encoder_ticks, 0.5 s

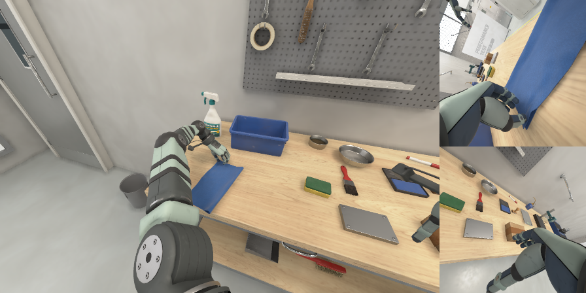R joints 140 -6 67 74 70 -19 -9, 529 56 267, 0 0 -100, 100 0 0, 81, tips 13 -10 103, 18 89 104, 3 90 105, -11 90 102. L joints 130 78 -9 42 -36 -76 -101, 368 641 21, 23 3 -97, -50 86 -9, 22, tips 13 -23 104, 18 -57 105, 3 -57 106, -10 -57 102. Torso joints 736. Camera 91 83 583, 35 72 -60, 90 -43 0
3645,1974,2807,2889,2839,1826,1947,81,13,-10,103,18,89,104,3,90,105,-11,90,102,3527,2939,1944,2527,1640,1187,898,22,13,-23,104,18,-57,105,3,-57,106,-10,-57,102,736

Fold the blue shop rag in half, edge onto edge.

3643,1969,2804,2880,2838,1824,1945,81,13,-10,103,18,89,104,3,90,105,-11,90,102,3454,2950,2038,2515,1732,1176,812,15,13,-29,103,18,-53,105,3,-55,105,-10,-51,102,735
